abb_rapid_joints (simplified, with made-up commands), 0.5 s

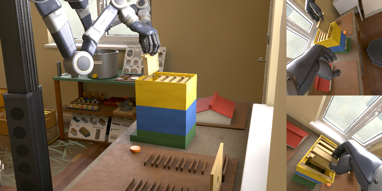R joints -27 27 -19 106 -26 -105 50, 456 2 382, 10 5 -99, 96 -28 8, 15, tips 14 31 124, 21 61 125, 4 61 125, -13 60 121, -27 57 109. L joints 77 47 -63 93 82 -101 -70, 402 315 348, 0 -1 -100, -23 97 -1, 33, tips 15 -23 125, 21 -71 125, 4 -71 125, -12 -71 121, -27 -73 109. Torso joints 844. Base. Camera 557 -1384 605, -9 95 -28, 100 9 -2
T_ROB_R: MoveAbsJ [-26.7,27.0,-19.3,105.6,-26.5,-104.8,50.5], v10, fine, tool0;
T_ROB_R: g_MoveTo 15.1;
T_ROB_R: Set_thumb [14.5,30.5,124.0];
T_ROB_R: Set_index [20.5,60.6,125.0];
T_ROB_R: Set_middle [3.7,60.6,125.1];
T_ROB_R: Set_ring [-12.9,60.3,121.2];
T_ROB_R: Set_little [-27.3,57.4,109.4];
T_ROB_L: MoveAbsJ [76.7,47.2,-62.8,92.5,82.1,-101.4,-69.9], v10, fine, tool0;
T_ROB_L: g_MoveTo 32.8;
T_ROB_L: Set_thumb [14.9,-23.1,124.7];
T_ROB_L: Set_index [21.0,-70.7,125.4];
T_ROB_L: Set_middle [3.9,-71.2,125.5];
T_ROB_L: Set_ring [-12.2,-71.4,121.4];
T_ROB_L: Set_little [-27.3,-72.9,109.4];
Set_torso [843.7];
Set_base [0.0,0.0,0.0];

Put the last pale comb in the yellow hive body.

T_ROB_R: MoveAbsJ [-27.6,27.6,-19.5,103.6,-26.5,-103.8,52.1], v30, fine, tool0;
T_ROB_R: g_MoveTo 0.3;
T_ROB_R: Set_thumb [13.8,44.5,120.0];
T_ROB_R: Set_index [20.1,52.3,122.6];
T_ROB_R: Set_middle [4.1,56.7,123.1];
T_ROB_R: Set_ring [-12.7,58.7,121.1];
T_ROB_L: g_MoveTo 32.6;
T_ROB_L: Set_thumb [15.0,-23.1,124.8];
T_ROB_L: Set_index [20.9,-70.8,124.7];
T_ROB_L: Set_middle [3.9,-71.3,125.5];
T_ROB_L: Set_ring [-12.2,-71.5,121.4];
T_ROB_L: Set_little [-27.4,-73.0,109.4];
Set_base [-0.1,0.1,0.0];
